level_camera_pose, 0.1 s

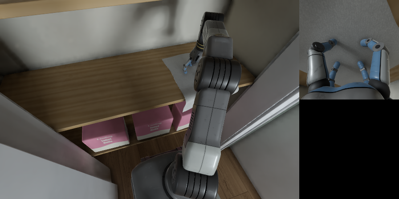R 222 475 513, 0 100 1, -24 -1 97, 75, tips 0 -46 123, 44 0 123, 0 43 123, -45 0 123. Camera 1338, 0 82 58, 100 0 0
R556619378500600501476499597075t500500500i500500500m500500500r500500500

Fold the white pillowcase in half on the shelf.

R554620382500600501477499597076t500501500i501500500m500502501r500500501
